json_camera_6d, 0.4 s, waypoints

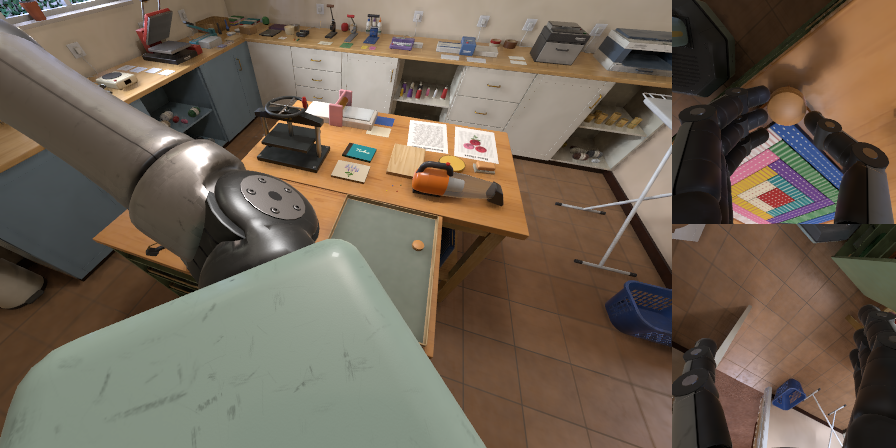R 462 372 75, 0 62 79, -44 -71 55, 126, tips 0 -75 145, 23 74 147, 0 74 147, -23 74 147. L -437 113 767, 2 64 77, -51 -66 56, 34, tips 0 29 145, 23 -21 146, 0 -23 146, -23 -21 146. Base. Head 64 52. Camera 731, 0 -62 -79
{"right": {"position": [0.462, 0.372, 0.075], "rotation": [-0.897, 0.347, -0.273, -0.442, -0.707, 0.553], "gripper": 0.126, "thumb": [0.000, -0.075, 0.145], "index": [0.023, 0.074, 0.147], "middle": [0.000, 0.074, 0.147], "ring": [-0.023, 0.074, 0.147]}, "left": {"position": [-0.437, 0.113, 0.767], "rotation": [-0.863, 0.401, -0.308, -0.505, -0.656, 0.561], "gripper": 0.034, "thumb": [0.000, 0.029, 0.145], "index": [0.023, -0.021, 0.146], "middle": [0.000, -0.023, 0.146], "ring": [-0.023, -0.021, 0.146]}, "base": [0.000, 0.000, 0.000], "head": [1.113, 0.906]}

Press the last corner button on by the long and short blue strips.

{"right": {"position": [0.463, 0.372, 0.075], "rotation": [-0.897, 0.347, -0.273, -0.442, -0.707, 0.552], "gripper": 0.126, "thumb": [0.000, -0.075, 0.145], "index": [0.023, 0.074, 0.147], "middle": [0.000, 0.074, 0.147], "ring": [-0.023, 0.074, 0.147]}, "left": {"position": [-0.437, 0.097, 0.745], "rotation": [-0.862, 0.401, -0.309, -0.506, -0.656, 0.561], "gripper": 0.052, "thumb": [0.000, 0.036, 0.145], "index": [0.023, -0.034, 0.146], "middle": [0.000, -0.034, 0.146], "ring": [-0.023, -0.034, 0.146]}, "base": [0.000, 0.000, 0.000], "head": [1.112, 0.906]}
